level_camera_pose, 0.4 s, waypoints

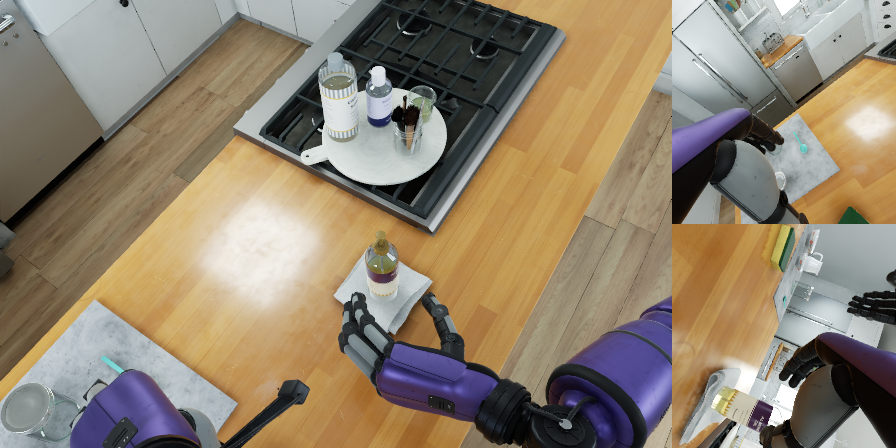R 31 897 355, -17 31 94, -98 0 -18, 97, tips 26 20 218, 37 143 220, 7 144 220, -22 144 212, -48 148 191. L -269 748 122, 0 100 0, 82 0 -57, 168, tips 26 18 216, 37 -182 218, 7 -183 219, -22 -184 213, -49 -181 180. Camera 1060, -7 85 52, 100 9 0
R508724339483531594402500482097t500500500i500500500m500500500r500500500l500500500 L433687280500600500582500443168t500500500i500500500m500500500r500500500l500500500

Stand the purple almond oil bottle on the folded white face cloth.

R509715332485531594401500484097t500499500 L433687281500600500582500443168
